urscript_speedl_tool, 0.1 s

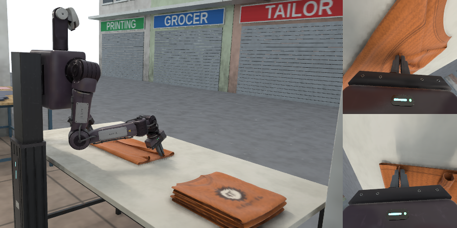R -32 500 1594, 33 88 34, -61 48 -63, 4. L -470 491 1884, 36 88 32, 2 -35 94, 4. Base. Camera 524, 1 18 98, 100 -5 0

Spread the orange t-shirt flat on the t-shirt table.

speedl(in_tool([0.000, 0.000, 0.000, 0.00, 0.00, 0.00]), a=5) # right
rq_move(255) # right
speedl(in_tool([0.000, 0.000, 0.000, 0.00, 0.00, 0.00]), a=5) # left
rq_move(241) # left
set_base([0.000, 0.000, 0.00])
